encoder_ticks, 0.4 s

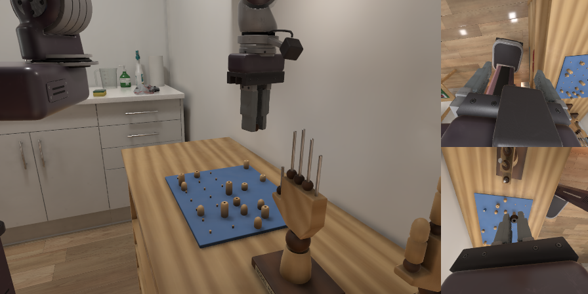R joints 104 24 23 101 1 32 -139, -30 -552 267, 1 1 -100, -56 83 0, 16. L joints -39 20 29 99 0 33 39, 347 -48 276, 0 0 -100, 0 -100 0, 94. Torso joints 836. Base. Camera -555 -450 394, 95 -7 -31, -8 -100 0
3234,2326,2312,3201,2059,2409,467,16,1600,2271,2375,3174,2049,2419,2494,94,836,0,0,2048

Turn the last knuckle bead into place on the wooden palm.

3342,2412,2223,3035,2047,2576,518,0,1600,2271,2375,3174,2048,2419,2496,94,836,0,0,2048
